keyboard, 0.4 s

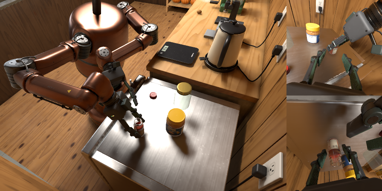R -52 648 385, 48 87 -10, 21 0 98, 64. L -101 613 479, 42 42 -80, -88 0 -47, 65. Camera 704, -4 76 65, 100 5 0

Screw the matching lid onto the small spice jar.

R> r64 w6 i2 j10
